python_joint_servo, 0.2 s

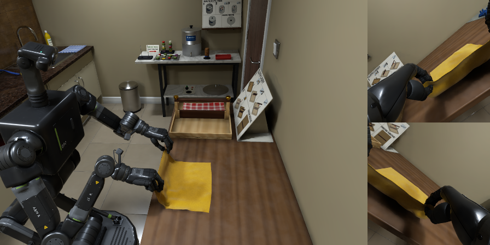R joints 26 21 -26 131 4 -86 30, 484 -136 89, 38 5 -93, 92 9 38, 0, tips 16 46 121, 23 56 125, 6 55 124, -10 43 56, -22 42 51. L joints 33 23 -37 130 2 -88 40, 484 103 88, 37 -4 -93, -92 9 -37, 0, tips 15 -46 122, 24 -56 125, 5 -55 124, -10 -43 56, -22 -42 51. Torso joints 248. Base. Camera 693 -811 833, -11 84 -54, 99 10 -4
right.servo_j([0.460, 0.373, -0.450, 2.293, 0.074, -1.504, 0.528])
right.gripper.move(0.000)
right.move_thumb(0.016, 0.046, 0.121)
right.move_index(0.023, 0.056, 0.125)
right.move_middle(0.006, 0.055, 0.124)
right.move_ring(-0.010, 0.043, 0.056)
right.move_little(-0.022, 0.042, 0.051)
left.servo_j([0.578, 0.407, -0.641, 2.260, 0.040, -1.544, 0.694])
left.gripper.move(0.000)
left.move_thumb(0.015, -0.046, 0.122)
left.move_index(0.024, -0.056, 0.125)
left.move_middle(0.005, -0.055, 0.124)
left.move_ring(-0.010, -0.043, 0.056)
left.move_little(-0.022, -0.042, 0.051)
torso.move(0.248)
base.move(0.000, 0.000, 0.000)

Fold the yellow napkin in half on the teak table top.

right.servo_j([0.502, 0.358, -0.444, 2.267, 0.112, -1.554, 0.517])
right.move_thumb(0.017, 0.052, 0.118)
right.move_index(0.022, 0.050, 0.123)
right.move_middle(0.006, 0.051, 0.121)
right.move_ring(-0.011, 0.043, 0.055)
right.move_little(-0.021, 0.041, 0.052)
left.servo_j([0.605, 0.397, -0.626, 2.240, 0.089, -1.568, 0.677])
left.move_thumb(0.017, -0.054, 0.118)
left.move_index(0.022, -0.049, 0.123)
left.move_middle(0.006, -0.052, 0.122)
